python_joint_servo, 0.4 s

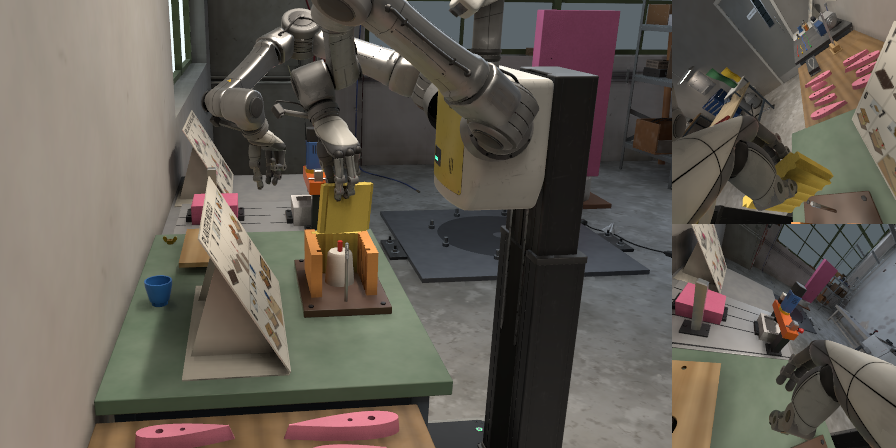R joints 103 52 -111 95 -71 99 -1, 523 -239 1003, 0 0 -100, -58 -81 0, 36, tips 14 25 134, 26 77 136, 6 77 135, -11 44 71. L joints 124 43 -100 132 136 -88 -155, 385 120 1073, -9 -2 -100, 39 -92 -1, 18, tips 16 -32 134, 26 -66 136, 7 -67 135, -11 -46 60. Torso joints 722. Base. Camera 564 1466 1448, -12 -94 -31, -99 12 1
right.servo_j([1.802, 0.910, -1.934, 1.653, -1.232, 1.727, -0.024])
right.gripper.move(0.036)
right.move_thumb(0.014, 0.025, 0.134)
right.move_index(0.026, 0.077, 0.136)
right.move_middle(0.006, 0.077, 0.135)
right.move_ring(-0.011, 0.044, 0.071)
left.servo_j([2.158, 0.745, -1.753, 2.301, 2.382, -1.536, -2.699])
left.gripper.move(0.018)
left.move_thumb(0.016, -0.032, 0.134)
left.move_index(0.026, -0.066, 0.136)
left.move_middle(0.007, -0.067, 0.135)
left.move_ring(-0.011, -0.046, 0.060)
torso.move(0.722)
base.move(0.000, 0.000, 0.000)

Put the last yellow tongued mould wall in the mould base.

right.move_thumb(0.014, 0.024, 0.134)
right.move_index(0.026, 0.077, 0.135)
left.servo_j([2.158, 0.575, -1.674, 2.309, 2.265, -1.541, -2.766])
left.gripper.move(0.003)
left.move_thumb(0.019, -0.063, 0.122)
left.move_index(0.023, -0.048, 0.129)
left.move_middle(0.006, -0.052, 0.128)
